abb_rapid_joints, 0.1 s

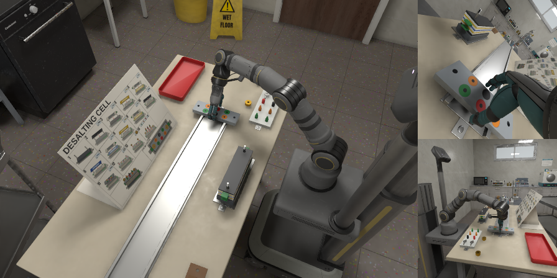R joints 6 40 -22 66 47 95 -120, 517 -62 37, 0 0 -100, 0 100 0, 66, tips 12 0 104, 18 79 106, 4 78 105. Torso joints 386. Base. Camera 189 754 1033, 24 -54 -80, -92 -40 0
MoveAbsJ [6.4,40.3,-22.2,66.0,47.1,94.6,-119.7], vmax, fine, tool0;
g_MoveTo 66.1;
Set_thumb [12.2,-0.2,104.2];
Set_index [18.0,78.7,105.5];
Set_middle [3.6,78.2,105.5];
Set_torso [385.7];
Set_base [0.0,0.0,0.0];

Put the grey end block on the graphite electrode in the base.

MoveAbsJ [6.5,40.7,-22.0,66.2,47.2,94.0,-120.2], vmax, fine, tool0;
g_MoveTo 66.2;
Set_thumb [12.3,-0.3,104.2];
Set_index [18.1,78.9,105.5];
Set_middle [3.7,79.1,105.4];
Set_base [0.0,-0.2,0.0];
